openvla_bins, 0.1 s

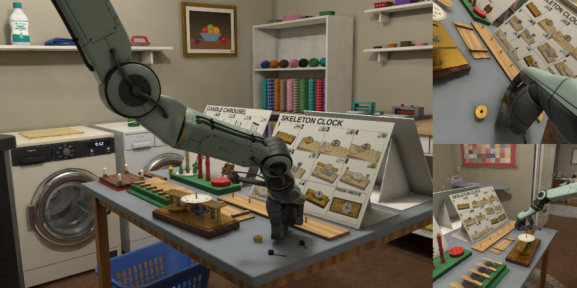R 163 234 1118, 3 99 16, 41 -16 90, 6, tips 22 37 128, 24 73 130, 8 53 77, -13 50 69. Base. Camera 415, -3 -99 -16

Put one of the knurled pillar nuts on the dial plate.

128 125 128 128 128 128 0 128 128 128 128 128 128 128 128 128 128 129 127 128 128 128
